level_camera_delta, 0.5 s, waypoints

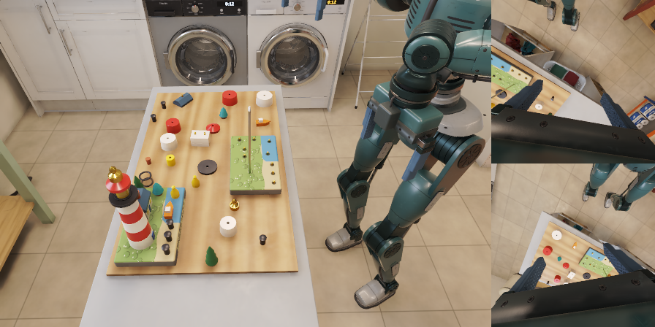R 149 379 954, 0 100 1, 68 1 -73, 110. L 259 445 457, 0 100 0, 39 0 -92, 110. Base. Camera 1595, -1 72 69, 100 1 0

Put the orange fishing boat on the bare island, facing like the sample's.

R500500499500500500500 L500500499500500500500 B569579474
